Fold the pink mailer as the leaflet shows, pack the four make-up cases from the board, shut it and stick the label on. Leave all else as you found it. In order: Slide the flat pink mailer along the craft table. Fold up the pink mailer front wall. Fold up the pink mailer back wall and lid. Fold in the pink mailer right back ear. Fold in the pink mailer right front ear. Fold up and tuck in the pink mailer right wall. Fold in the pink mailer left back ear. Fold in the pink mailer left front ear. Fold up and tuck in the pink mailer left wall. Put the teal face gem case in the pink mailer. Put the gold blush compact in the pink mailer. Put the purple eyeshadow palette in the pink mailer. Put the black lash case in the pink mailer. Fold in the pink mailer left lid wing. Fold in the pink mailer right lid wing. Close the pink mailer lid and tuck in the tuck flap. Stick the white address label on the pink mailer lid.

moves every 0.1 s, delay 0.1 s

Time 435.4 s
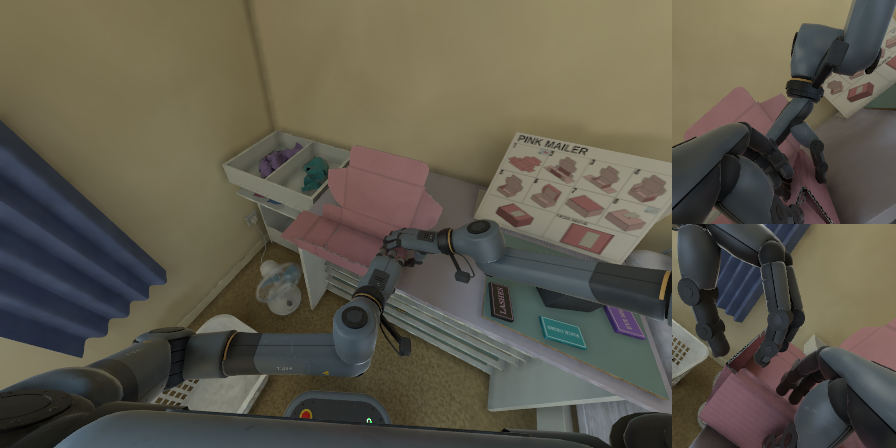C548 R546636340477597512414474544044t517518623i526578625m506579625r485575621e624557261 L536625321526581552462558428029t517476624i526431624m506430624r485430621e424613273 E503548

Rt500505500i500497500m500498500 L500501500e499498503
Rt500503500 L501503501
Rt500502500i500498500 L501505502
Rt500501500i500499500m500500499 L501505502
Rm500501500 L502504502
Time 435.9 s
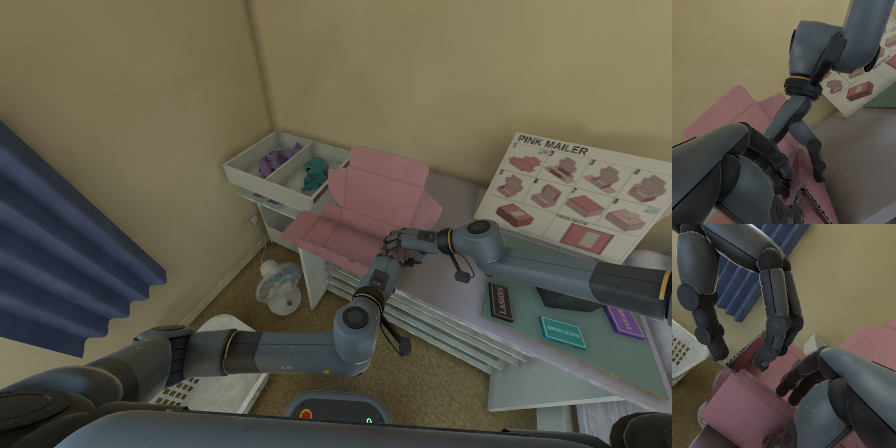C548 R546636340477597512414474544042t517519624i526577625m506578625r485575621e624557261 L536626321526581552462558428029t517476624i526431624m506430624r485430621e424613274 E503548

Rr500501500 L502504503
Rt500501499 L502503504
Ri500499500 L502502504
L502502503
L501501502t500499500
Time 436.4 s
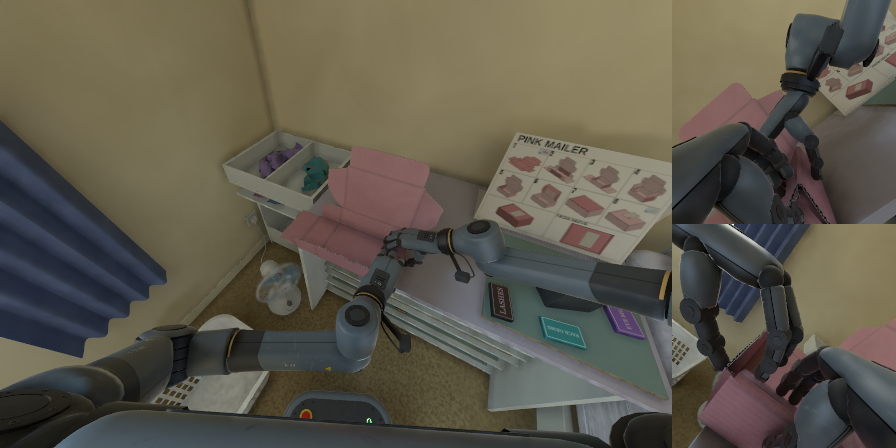C548 R546636340477597512414474544044t517518624i526578625m506579625r485575621e624557261 L537628323526581552461558428030t517477624i526431624m506430624r485430621e425613274 E503548

Rt500501500
hold
hold
L500502500
L500504500
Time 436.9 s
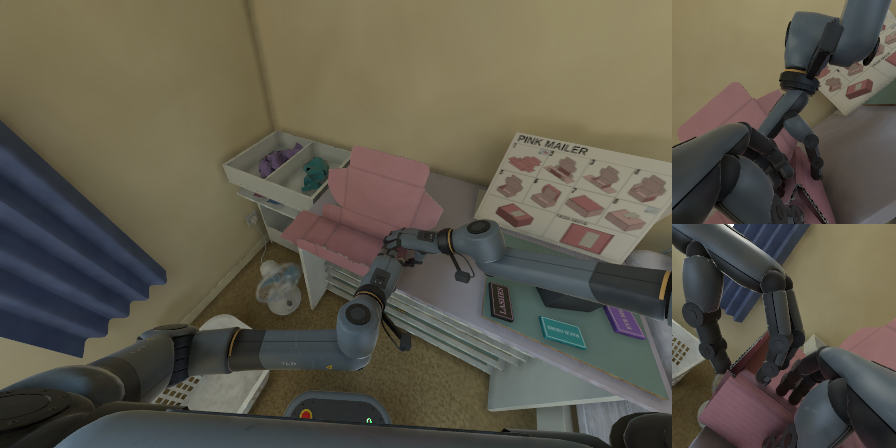C548 R546636340477597512414474544044t516518623i526578625m506579625r485575621e624557261 L538629323526581552462558428029t517477624i526431624m506430624r485430621e426613274 E503548

L500506500
L500507500
L500508500
hold
L501507501i500502500
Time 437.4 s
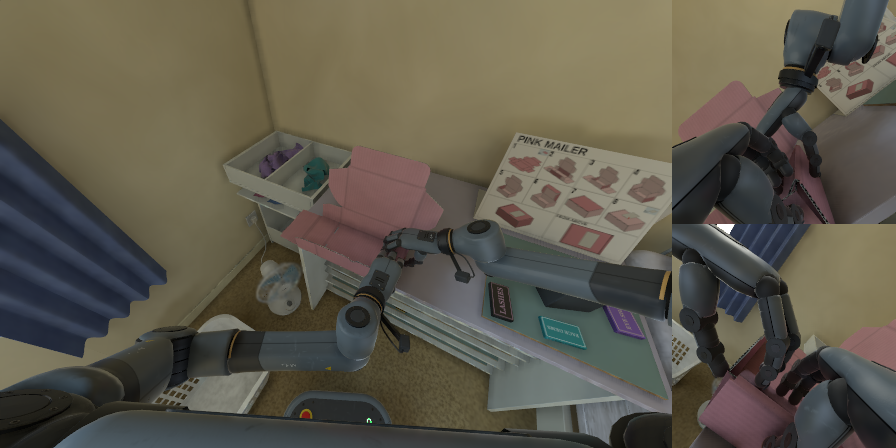C548 R546636340477597512414474544044t516517624i526578625m506579625r485575621e625557262 L538630323527580553462559429030t517476624i526428624m506430624r485430621e426614274 E503548

L501508501i500503500
hold
Li500505500
L501508501
Li499506500
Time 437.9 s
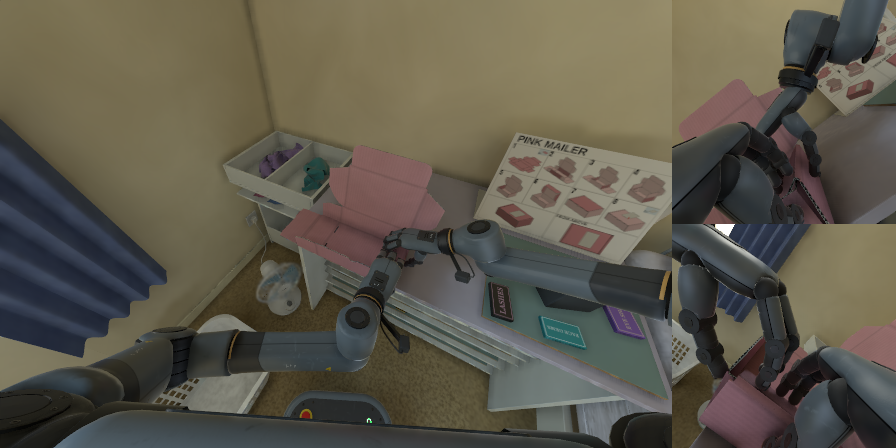C548 R546636340477597512414474544045t516517624i526577625m506579625r485575621e625557262 L538630323528580553463560429031t517476624i526428625m506430624r485430621e425614274 E503548

hold
L500508502i499507499
Li499508499
L501509501
L501509501
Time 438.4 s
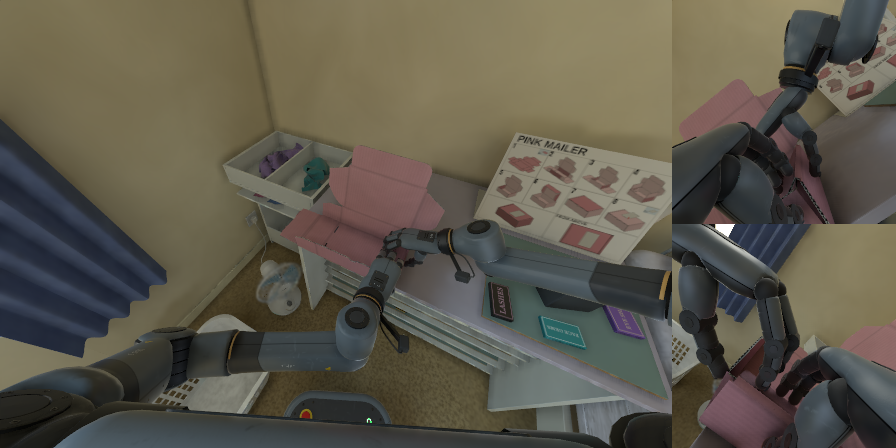C548 R546636340477597512414474544045t516517624i526577625m506579625r485575621e625557262 L538630324528580553463560429030t517476624i526428625m506430624r485430621e425614274 E503548

Li499509498
hold
Li499510498
Li499510498
Li499511498
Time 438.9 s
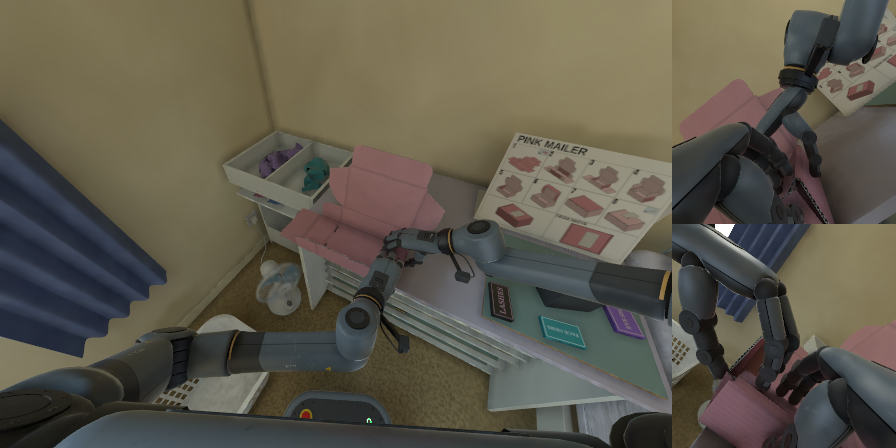C548 R546636340477597512414474544045t516517624i526577625m506579625r485575621e625557262 L538630324528580553463560429030t517476624i526428625m506430624r485430621e425614274 E503548

Li499511497
Li499512497
hold
L500507501
L500505500i499513497
L501502500
L501500500t499500499i499513497
L501498499t499499499i499513497
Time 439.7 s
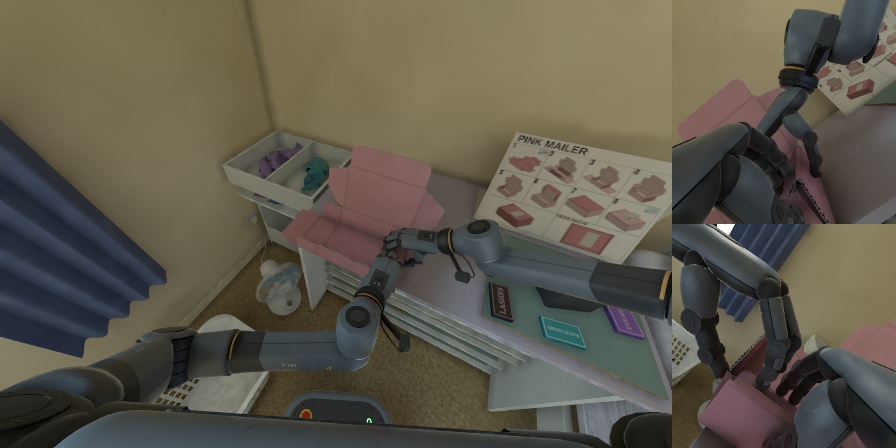C548 R546636340477597512414474544045t516517624i526577625m506579625r485575621e625557261 L538630324527581553463559429030t517477624i526431624m506430624r485430621e425614273 E503548

L502497498
L503497497i499507498
Li500503499
Lt501499500i500500501
Li500498501
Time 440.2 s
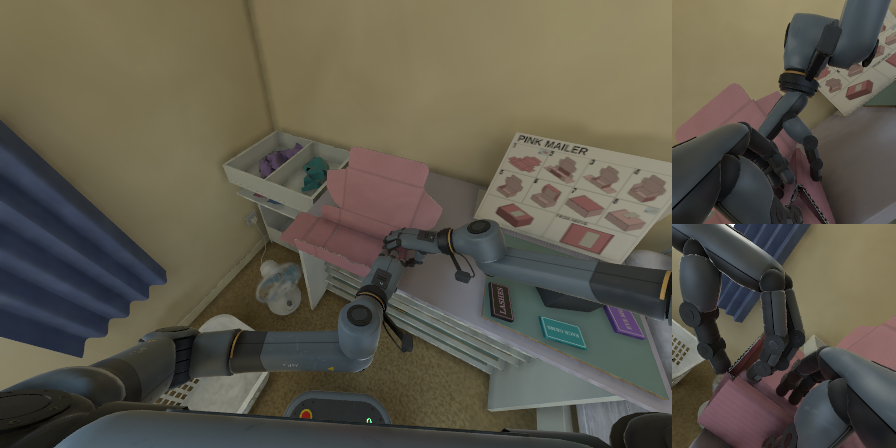C548 R546636340477597512414474544045t516517624i526577625m506579625r485575621e624557261 L538628323526581552462558428025t516476623i525439622m506430624r485430621e426614274 E503548

Li500496501
R498500500499500499500 L500500501t500503500i501492501m500498500r500498500
R497499501498500496500 L500497500i501491501
R495498502497500493500 L499494500i501493501
R495498502496500492500 L498494499
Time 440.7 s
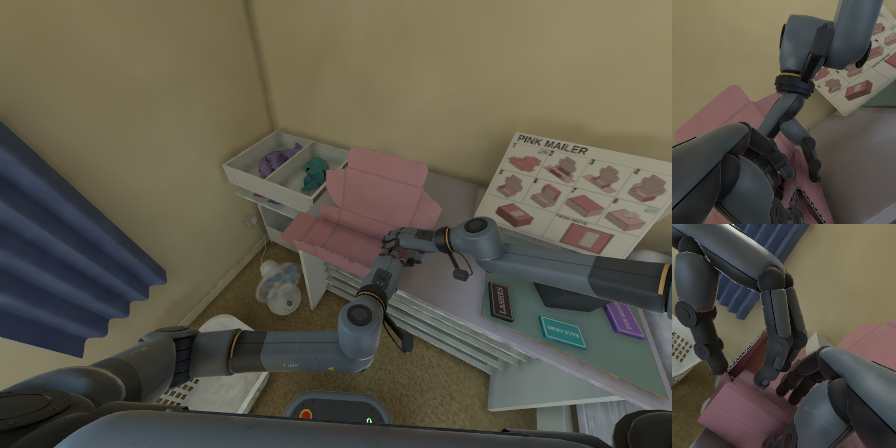C548 R545636340481598510413478544045t516517624i526577625m506579625r485575621e624555263 L538628323526581552461558428033t516478623i526430624m506428624r485428621e426614274 E503548

R496498501496500492500 L499495499
R497498501496500492500 L502496499
R498498501497501494500 L503496499
R499499501
hold
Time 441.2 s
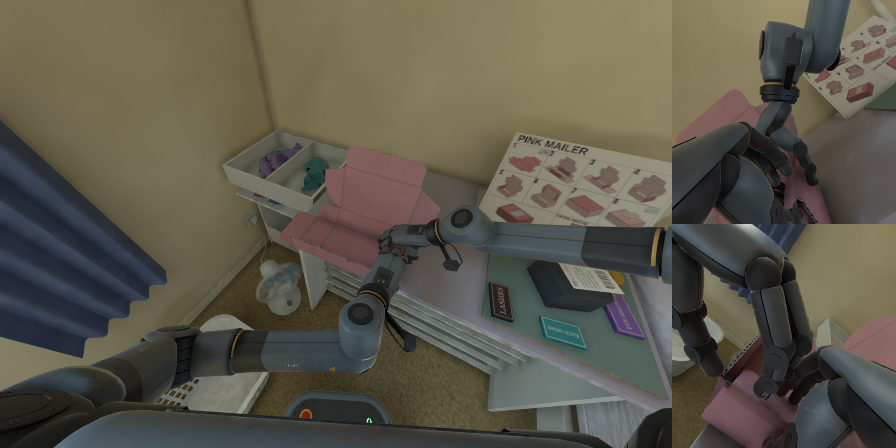C548 R544635340493600504412492546045t516517624i526577625m506579625r485575621e620546271 L539625322526581552462558428034t516479623i526428625m506428624r485428621e427614274 E503548

hold
hold
L499503500
L498505501500499500500
L498506501500498501500
L499506501
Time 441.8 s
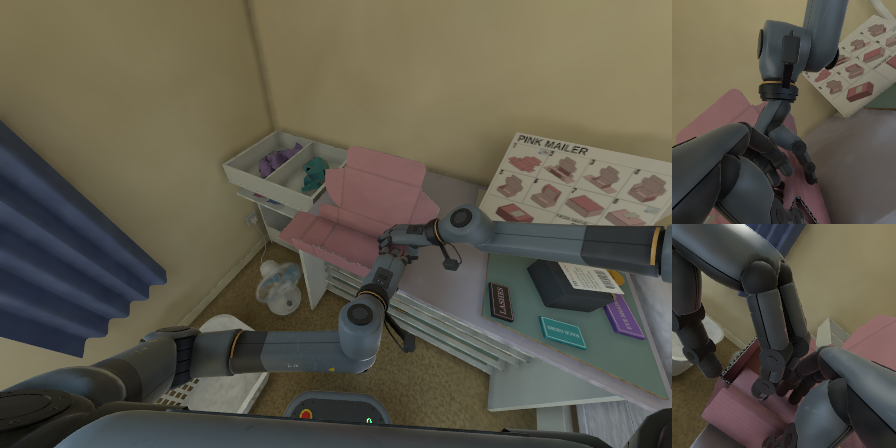C548 R544635340493600504412492546044t516517624i526577625m506579625r485575621e620545272 L538626322526581552462558428034t516479623i526428625m506428624r485428621e427614273 E503548

L499506501500499500500t500500501
L498505501
L499503500
hold
hold
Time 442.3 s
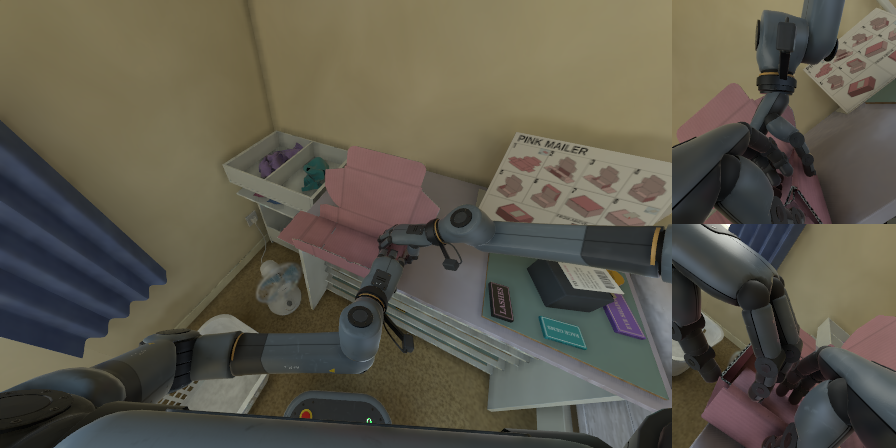C548 R544635340493600504412492546044t516517624i526577625m506579625r485575621e620545272 L538629323525581553463558428034t516479624i526428625m506428624r485428621e427614273 E503548

L500500500
hold
L501502501
L501505501500499500500
L501506501
L500507501
L500507501t501499499
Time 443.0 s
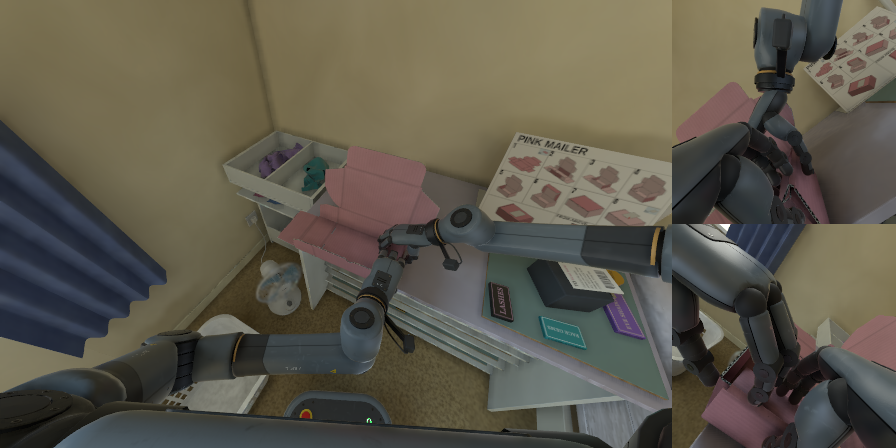C548 R544635341493600504412492546044t516517624i526577625m506579625r485575621e620545272 L538630323525581553464559428035t516479624i526427625m506428624r485428621e427615272 E503548

hold
hold
L500507502i500503500
hold
L499507502i500504500
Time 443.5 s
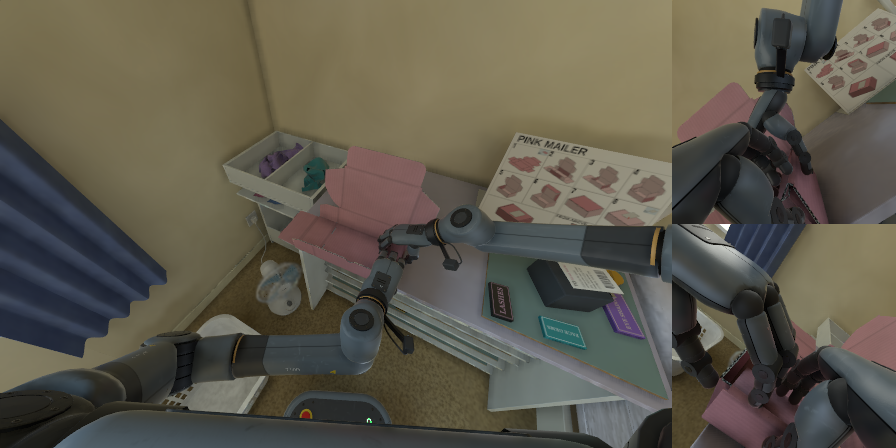C548 R544635341493600504412492546044t516517624i526577625m506579625r485575621e620545272 L538630323525580554464560428035t517478623i526426625m506428624r485428621e427615272 E503548

L499507503
L499507503
L498507503i500505499
Li499506499
L498507503
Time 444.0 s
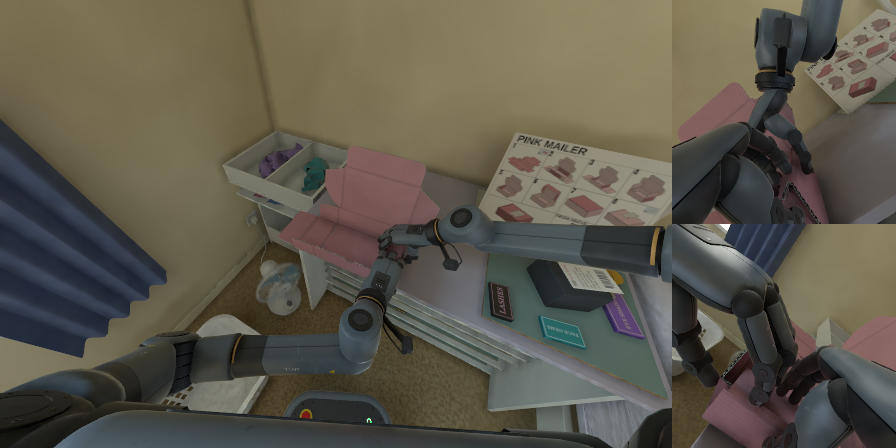C548 R544635341493600504412492546044t516518623i526577625m506579625r485575621e620545272 L538630323526580554464560428035t517478623i526425625m506428624r485428621e427615272 E503548

L498507503
L498507503t500497500i500504500m500501500r500504500
L498507503t500494500
L498508503
L498507504
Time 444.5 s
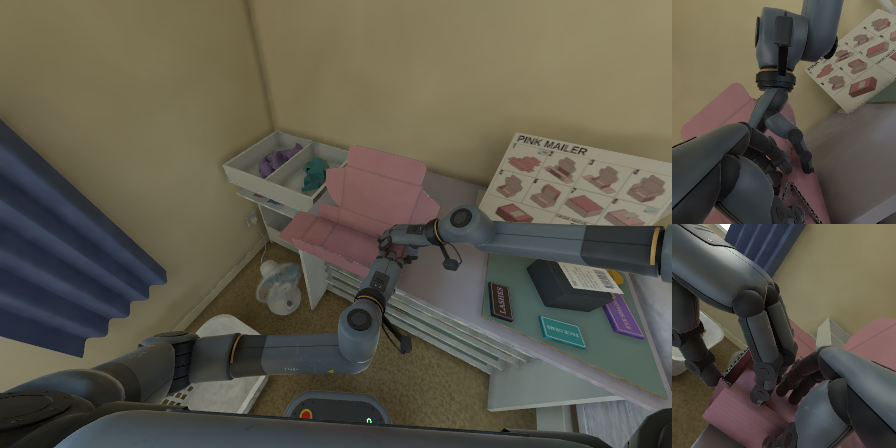C548 R544635341493600504412492546044t516518623i526577625m506579625r485575621e620545272 L537631323526580554464560428032t517476623i526425625m506429624r485431621e426615272 E503548

L498507504r500501500
L498508504
Lt500500499i500504500
Rt500497500i500501500r500503500 Lt500501500i500503500
Lt499502500
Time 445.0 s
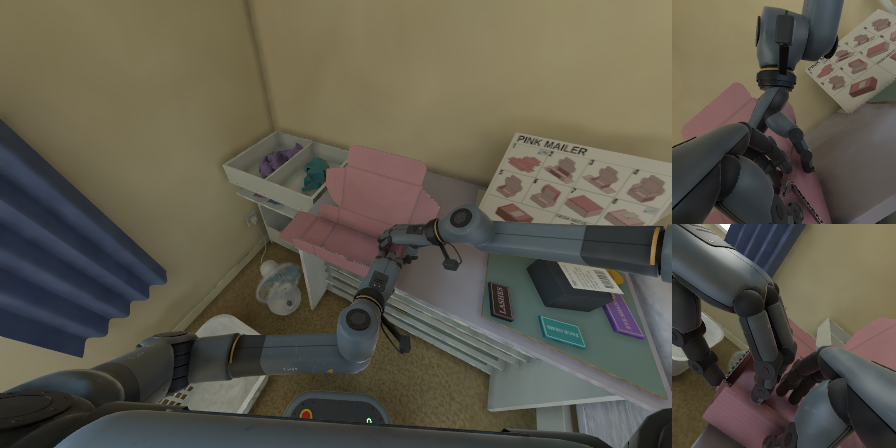C548 R544635341493600504412492546043t516518623i526577625m506579625r485575621e620545272 L537631324526580554464560428031t518474623i526425625m506429624r486432621e426615272 E503548

L501501501500500500500t499502500i500502499
Rm500499500
Lt500501500i500502500
L499501501t500499500i500503500m500501500r500501500
hold
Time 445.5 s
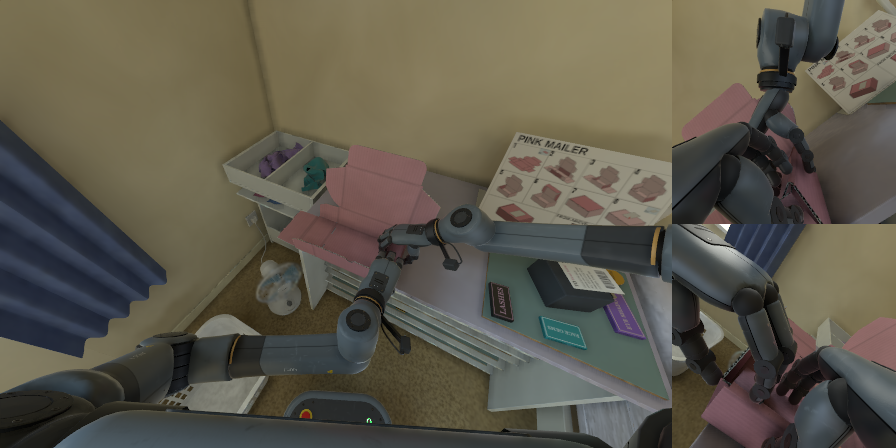C548 R544635341493600504412492546046t516516623i526578625m506579625r485578621e620545272 L537630323526580554464560429032t517476623i526425624m506429624r486432621e426615271 E503548

hold
L500502501t500501500i500502500
L500504501m500499500
Rm500499499 L500506501
L499507501
L499508501
Rm500499500 L500508501t500499500m500501500
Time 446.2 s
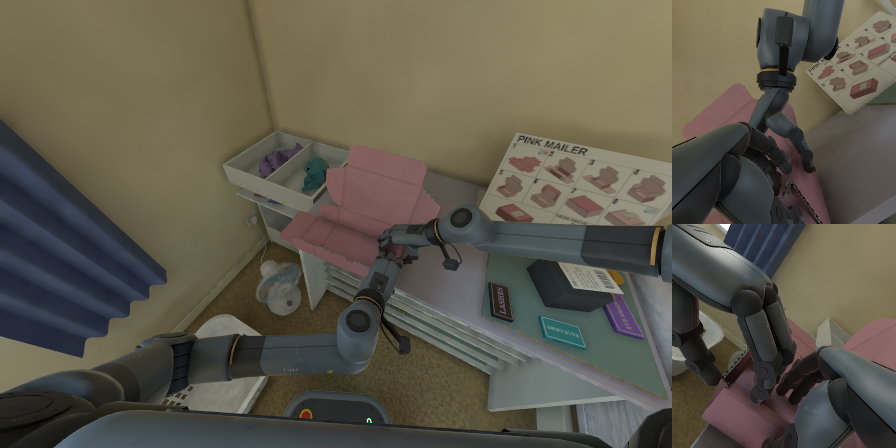C548 R544635341493600504412492546046t516516623i526578625m506579624r485578621e620545272 L537631323527579555464561429033t517477623i526425625m506429624r486433621e426615272 E503548

L500508502t500502500i500504500m500499500r499494500
L500509502i499505500
Li499507500
L499509503
Li499509499
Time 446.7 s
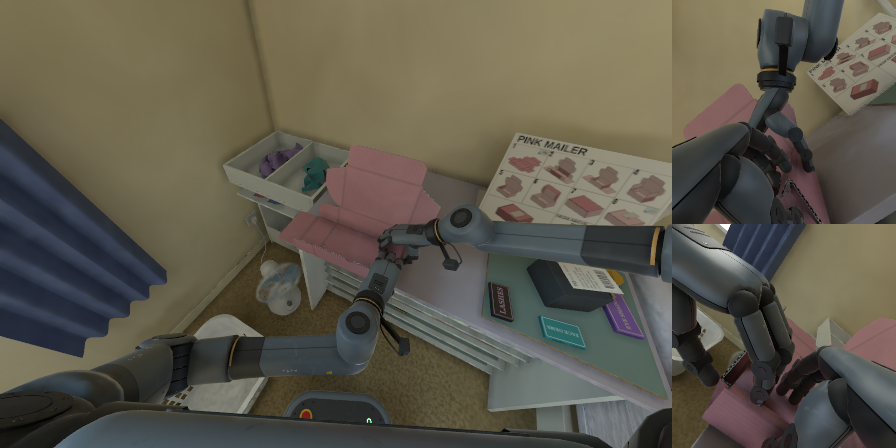C548 R544634341493600504412492546046t516516623i526578625m506578624r485578621e620545272 L537631323527579555465562429036t517478623i526423625m506428624r485428621e426615271 E503548

Rm500499501 L499510503
Li499510499
L499510503i499511499
Rm500499500 Li499512499
L499510503i499513498
Li499513498
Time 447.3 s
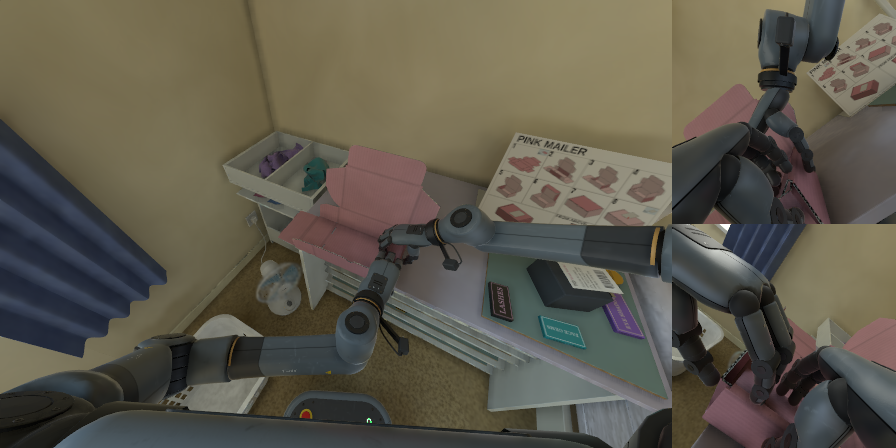C548 R544635341493600504412492546046t516516623i526578625m506578625r485578621e620546272 L537631324528578555465562430036t516479623i526424625m506428624r485427621e425615271 E503548

L498510503i499514498
Li499514498
Rm500499499 L498511503i499515497
L498510503i499516497
Rm500500499
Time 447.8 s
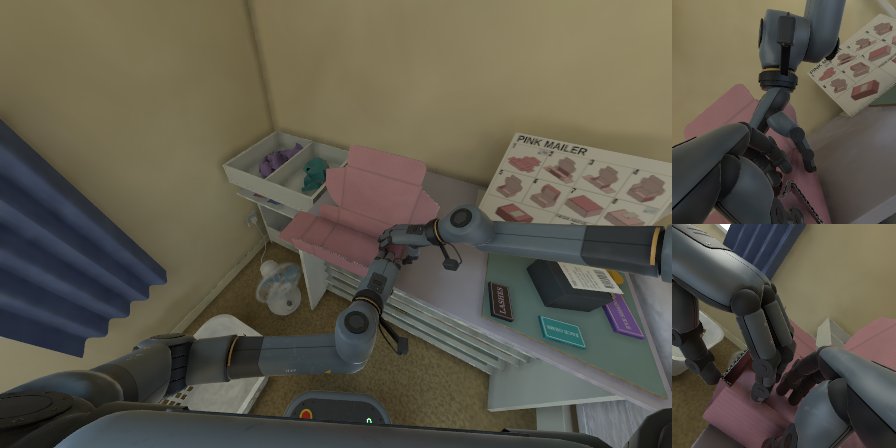C548 R544635341493600504412492546046t516516623i526578625m506578625r485578621e620545272 L537631324528578556465562430036t516479623i526424625m506428624r485427621e425615271 E503548

Li499516497
Li498517497
hold
Li498518496
hold
Li498518496
L498510502i498519496
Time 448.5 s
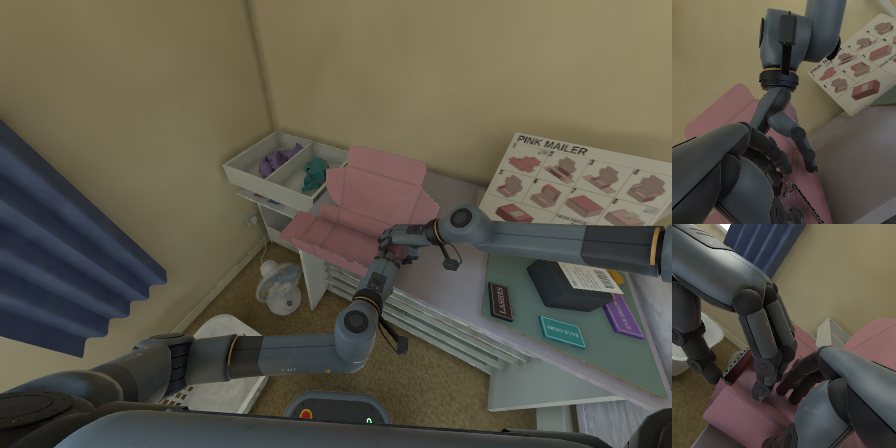C548 R544635341493600504412492546046t516516623i526578625m506578624r485578621e620545272 L537631324528578556465562430035t516479623i526426625m506428624r485427621e425615271 E503548

Rm500500501
L499510501
Li498519495
Rm500499500
Lt500500501i498520495
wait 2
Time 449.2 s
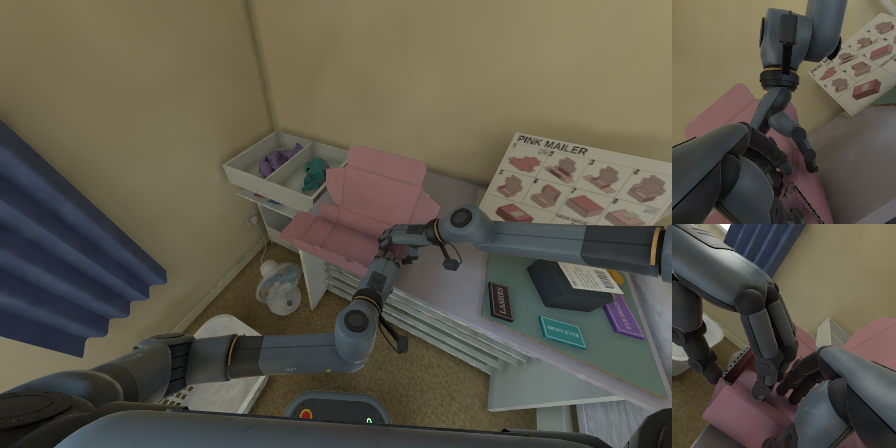C548 R544635341493600504412492546046t516516623i526578625m506579625r485578621e620545272 L537631324528578556465562430035t516479624i526427625m506428624r485427621e425615271 E503548

Lt501499500
Lt502490500
Lt503486499
Lt502488499
Lt501495500
Lt499501500
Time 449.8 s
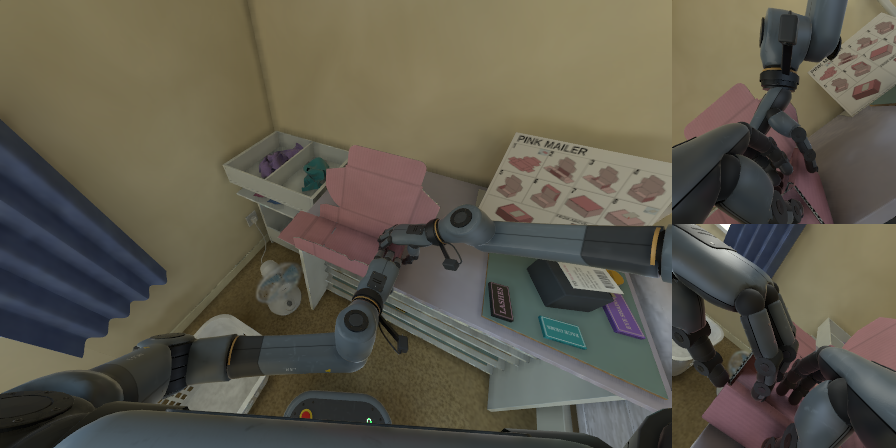C548 R544635341493600504412492546046t516516623i526578625m506579625r485578621e620545272 L537631324528578556465562430026t518470624i526427625m506428624r485427621e425615271 E503548

Lt499503500i498519495
Rm500499499
hold
hold
hold
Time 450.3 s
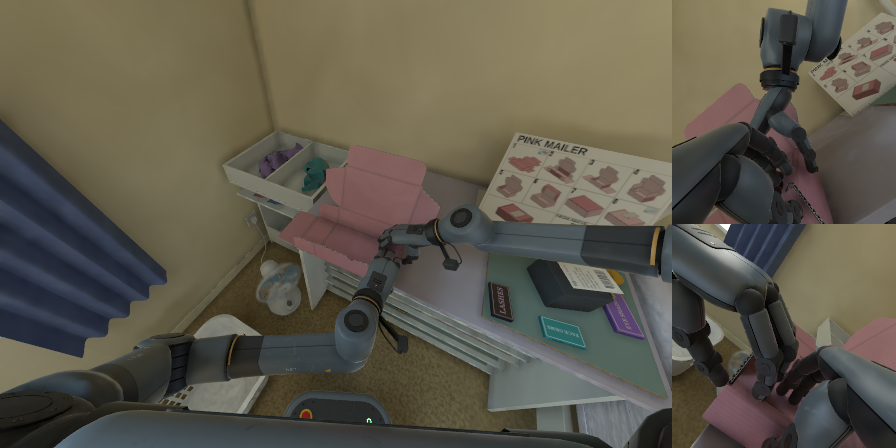C548 R544635341493600504412492546046t516516623i526578625m506578624r485578621e620545272 L537631324528578556465562430028t518472624i526427625m506428624r485427621e425615271 E503548

hold
L498510500
hold
hold
Rm500500501
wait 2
R505487501501498503500
R511475500503497507500
R518477497504498509500
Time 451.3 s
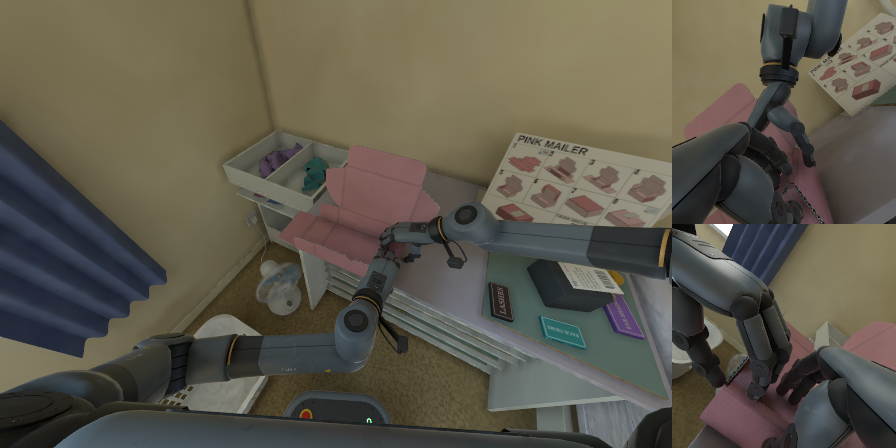C548 R546631341490599505411489544046t516516623i526578625m506578625r485578621e621545270 L537631324528578555465562430028t518472624i526427625m506428624r485427621e425615271 E503548

R524485494505499510500
R529493491504500509500
R532500488504500508500
R533503489504499508500
R534504490503499507500
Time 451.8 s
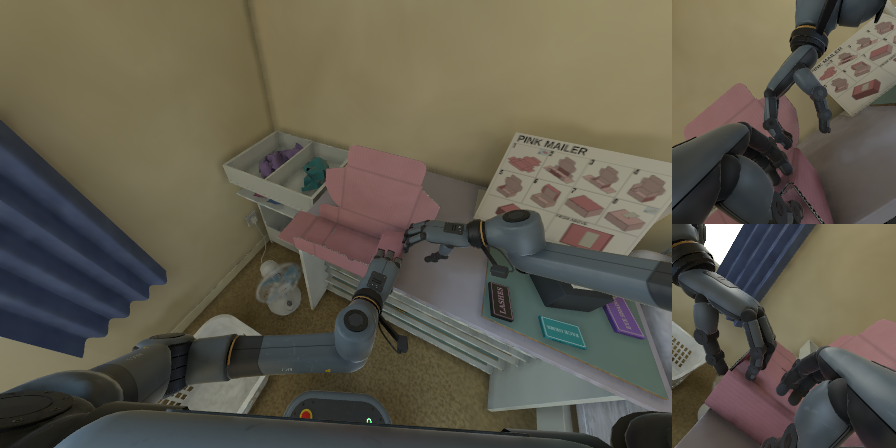C548 R559625336474596513414471541046t516516623i526578625m506578625r485578621e627547253 L537631324528579555465562430028t518472624i526427625m506428624r485427621e425615271 E503548

R535506494502499506500
R534508497502498505500
R533508500502498505500
R531509504500498505500
R525511515498497504500
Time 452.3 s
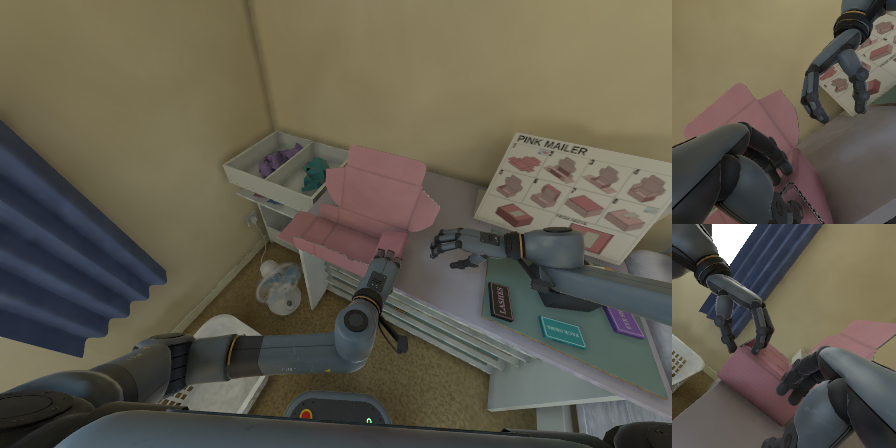C548 R577628334463592516416460537046t516516623i526578625m506578625r485578621e629548246 L537631324528578556465562430028t518472624i526427625m506428624r485427621e425615271 E503548

R520512525496496502500
R517513529494496501500
R516512530493496502500
R510512531493497502500
R504512533493498502500
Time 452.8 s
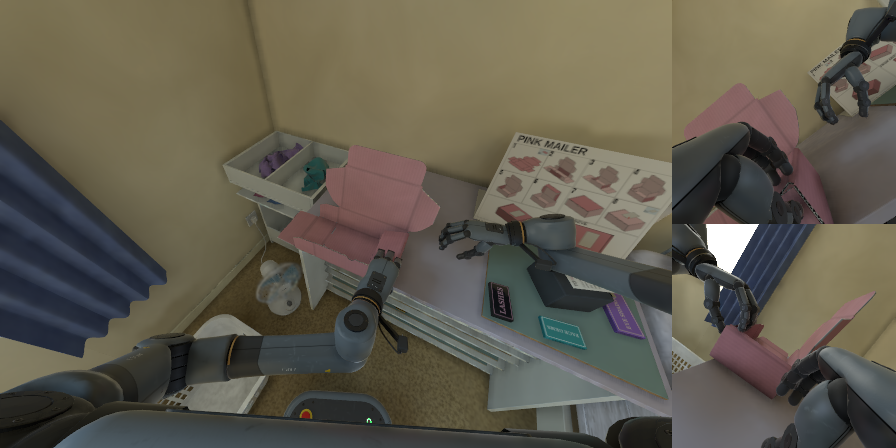C548 R587634346457590505416458535046t516516623i526578625m506578625r485578621e625560259 L537631324527578556465562430028t518472624i526427625m506428624r485427621e425615271 E503548

R498512532493498502500
R493510531493498501500
R483507525495499501500
R473504518496500501500
R470503515497500500500
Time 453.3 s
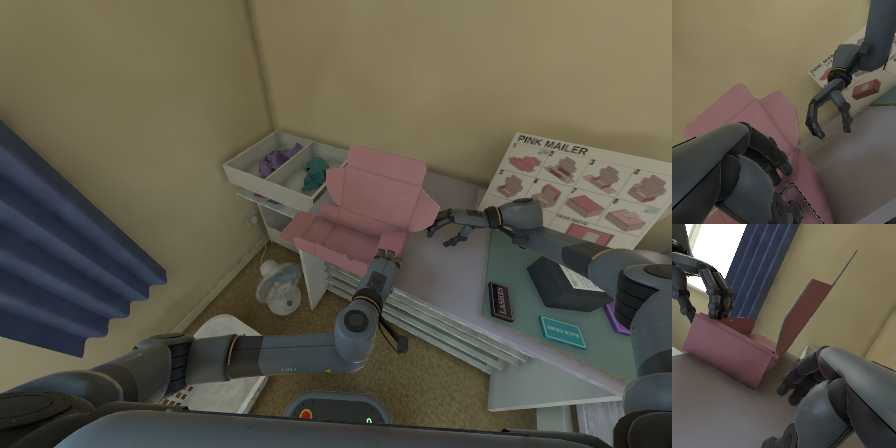C548 R582639361454588493416459536046t516516623i526578625m506578625r485578621e612572279 L537631324528578556465562430028t518472624i526427625m506428624r485427621e425615271 E503548

R469502515498500500500
R468503513
R470502510e493498508
R481501506e497497505
R493501502
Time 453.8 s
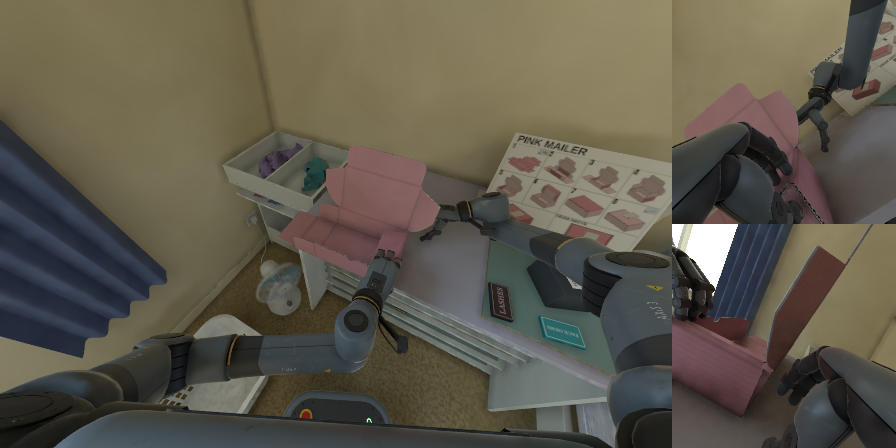C548 R565640367453588490416460537046t516516623i526578625m506578625r485578621e605574285 L537631324528579555465562430028t518472624i526427625m506428624r485427621e425615271 E503548

hold
hold
hold
R499501499
R498500497
R498500496
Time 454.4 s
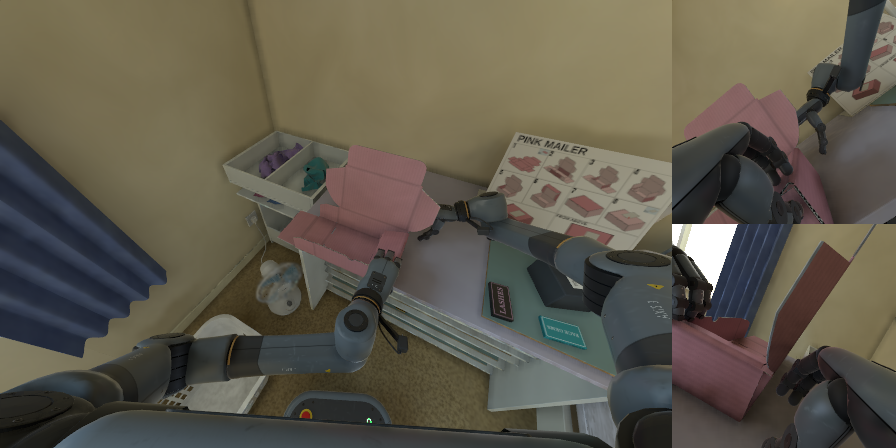C548 R565640367454588491416460537046t516516623i526578625m506578625r485578621e606573285 L537631324528578556465562430028t518472624i526427625m506428624r485427621e425615271 E503548

R498500496
R499501497
R498501496
R498500496
R497500496
